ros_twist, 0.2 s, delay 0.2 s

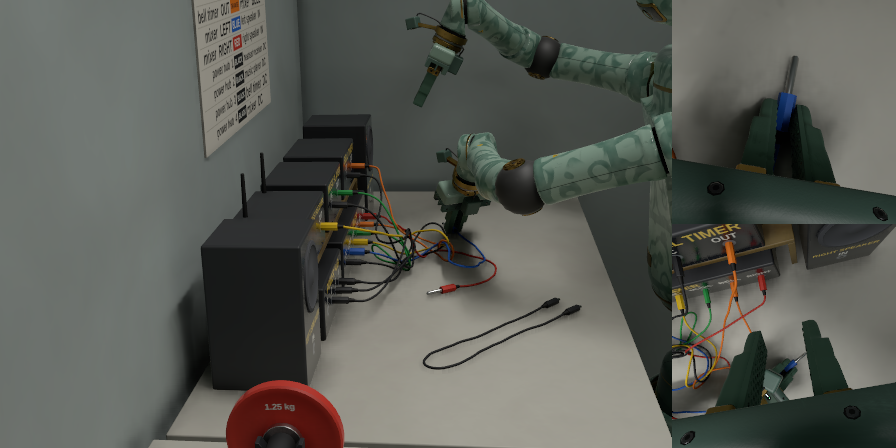R 612 -200 284, 45 3 -89, 7 -100 0, 30. L 540 -170 15, 27 -42 -87, -84 -54 0, 13. Base. Camera 366 1735 622, 21 -93 -30, -98 -21 -4

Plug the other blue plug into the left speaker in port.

right_twist: {linear: {x: 0.000, y: 0.000, z: 0.000}, angular: {x: 0.00, y: 0.00, z: 0.00}}
right_gripper: {position: 0.030}
left_twist: {linear: {x: -0.026, y: 0.040, z: 0.107}, angular: {x: 0.00, y: 0.01, z: 0.04}}
left_gripper: {position: 0.000}
cmd_vel: {linear: {x: 0.000, y: 0.000}, angular: {z: 0.00}}
